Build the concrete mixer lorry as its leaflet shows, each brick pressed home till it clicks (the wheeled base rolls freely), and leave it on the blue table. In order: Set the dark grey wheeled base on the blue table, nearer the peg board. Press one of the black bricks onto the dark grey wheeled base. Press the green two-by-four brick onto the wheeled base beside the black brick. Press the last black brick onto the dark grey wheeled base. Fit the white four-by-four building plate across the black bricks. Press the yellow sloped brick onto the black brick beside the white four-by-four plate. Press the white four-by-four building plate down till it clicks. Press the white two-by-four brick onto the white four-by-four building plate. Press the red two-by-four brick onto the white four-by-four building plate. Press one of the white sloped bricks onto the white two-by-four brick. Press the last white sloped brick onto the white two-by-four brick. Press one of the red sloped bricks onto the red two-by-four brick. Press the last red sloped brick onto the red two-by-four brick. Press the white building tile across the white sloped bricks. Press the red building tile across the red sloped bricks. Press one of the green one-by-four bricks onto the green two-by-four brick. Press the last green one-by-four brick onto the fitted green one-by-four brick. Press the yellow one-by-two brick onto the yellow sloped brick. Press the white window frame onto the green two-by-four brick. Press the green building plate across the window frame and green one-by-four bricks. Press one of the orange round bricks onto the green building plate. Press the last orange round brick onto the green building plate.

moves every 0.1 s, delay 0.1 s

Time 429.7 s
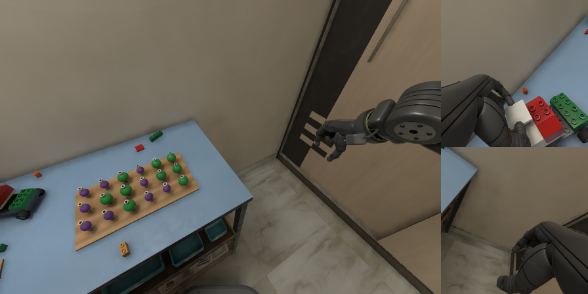C546 R569579327501600500483501598026t513513605i513566605m505537562r492533556l482533550e629551255 L331601310525597504515500401017t514481591i515442592m505463553r492464548l482465543e372553232 E500546

Lt500500499m500500503l501501502
hold
hold
L502499500
hold
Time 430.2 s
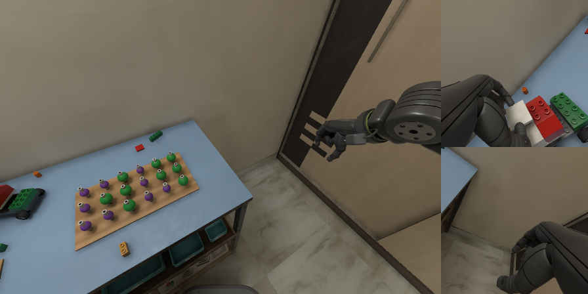C546 R569579327501600500483501598026t513513605i513566605m505537562r492533556l482533550e629551255 L331601310525597504515500401018t514483591i514443592m505463556r492465550l482466545e372553232 E500546

hold
hold
hold
L500502499498499497500
L499504499495499494500
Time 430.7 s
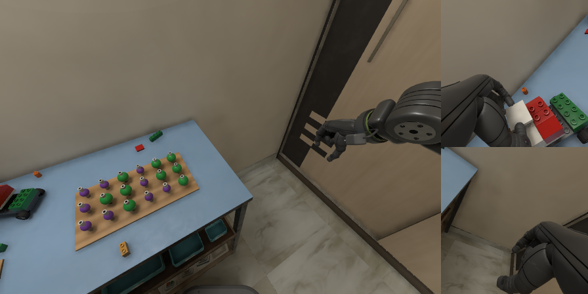C546 R569579327501600500483501598026t513513605i513566605m505537562r492533556l482533550e629551255 L331601310525597504515500401018t514483591i514443592m505463556r492465550l482466545e372553232 E500546

L498507500493499492500
L498507501492499492500
L499506500494499494500
L500506499
